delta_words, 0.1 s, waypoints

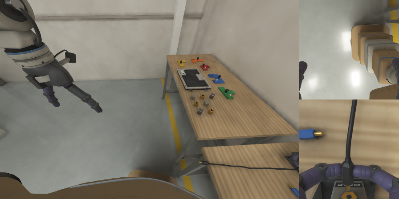R 674 553 80, -4 100 0, -3 0 100, 10, tips 0 -15 130, 0 11 128. L -234 246 202, 0 100 0, 99 0 -15, 126, tips 0 75 146, 0 -74 147. Base. Camera 1453, 0 73 68, 100 0 0

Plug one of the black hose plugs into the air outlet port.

R right 9 away 4 tipright 1 close 9t500520485i500473481 L right 0 tipaway 0 B500500500
